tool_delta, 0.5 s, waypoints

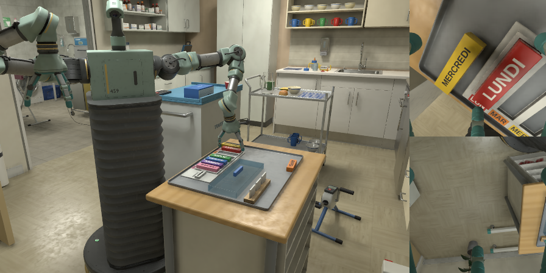R -488 192 967, 0 100 0, 93 0 37, 142, tips 0 -82 147, 71 41 147, -71 41 147. L 153 531 1510, 17 94 30, 54 16 -82, 132, tips 0 75 146, 64 -37 146, -64 -37 146. Base. Camera 584, 0 31 95, 100 0 0

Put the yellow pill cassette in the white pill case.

R500499500500500500500 L552459492499502507506t500502500i503498500m497498500 B500500500
